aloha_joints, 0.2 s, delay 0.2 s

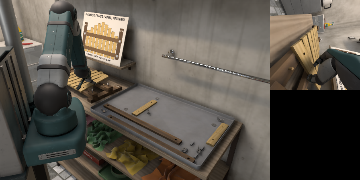R joints -76 41 115 -35 -50, 221 590 74, 56 36 -74, -41 90 12, 19, tips 14 24 124, 15 70 125, 6 45 62. Torso joints 618. Base. Camera 164 -665 650, 23 86 -46, 97 -26 0
[-1.331, 0.714, 2.008, -0.606, -0.877, 0.20, 0.014, 0.024, 0.124, 0.015, 0.070, 0.125, 0.006, 0.045, 0.062, 0.618, 0.000, 0.000, 0.000]

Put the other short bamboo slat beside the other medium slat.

[-1.329, 0.733, 2.000, -0.616, -0.878, 0.04, 0.016, 0.032, 0.122, 0.016, 0.063, 0.124, 0.006, 0.045, 0.062, 0.618, 0.000, 0.000, 0.000]
